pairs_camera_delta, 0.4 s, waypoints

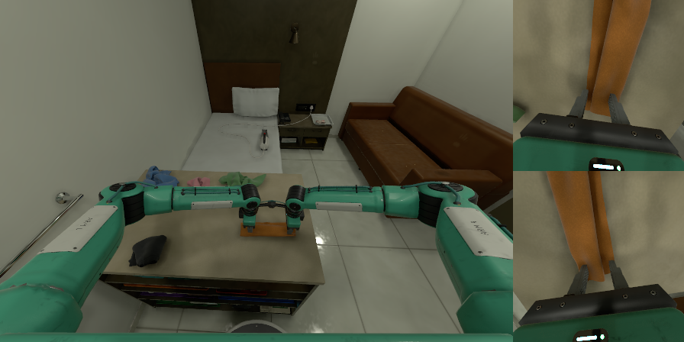R 145 247 761, 0 72 69, 4 -69 72, 40. L -27 242 767, -1 72 69, -5 69 -72, 40. Base. Head 0 42. Camera 1520, 0 -74 -67

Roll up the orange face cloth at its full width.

R: position x=+0 y=-13 z=-16 rotation rx=+0.3 ry=+0.0 rz=+0.0 grip=+6 | L: position x=+0 y=-14 z=-17 rotation rx=+0.4 ry=+0.0 rz=+0.0 grip=+6 | head pan=+0.1 tilt=+0.0
